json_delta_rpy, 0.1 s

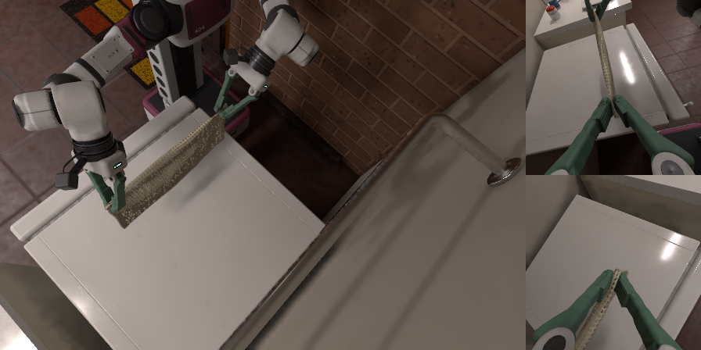R 432 -560 1015, 45 -35 -82, -88 -31 -35, 2. L 429 -257 1020, -2 -77 -64, -100 2 0, 2. Camera 695 -533 1669, -14 33 -93, 72 68 13

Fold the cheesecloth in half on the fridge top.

{"right": {"grip": 0.00}, "left": {"grip": 0.00}}
